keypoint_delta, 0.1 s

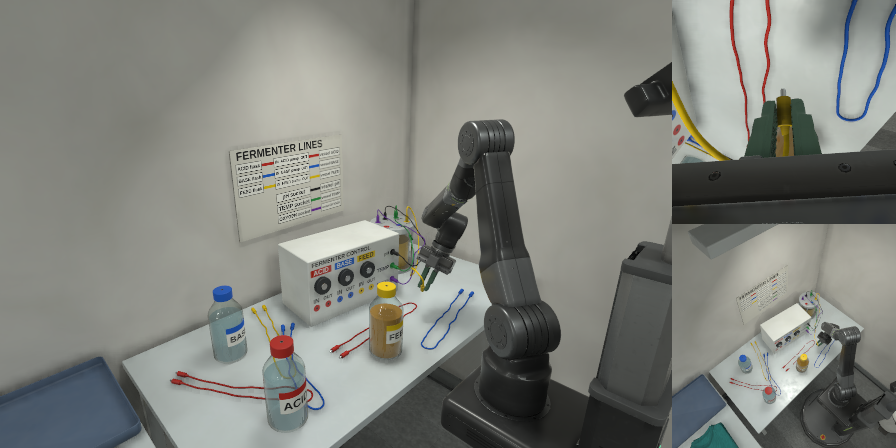R 271 643 1185, -39 92 -8, 79 28 -55, 12. Base. Camera 1537, -1 33 94, 100 3 0

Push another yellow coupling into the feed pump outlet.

R495502495496497502478494520 B500500500
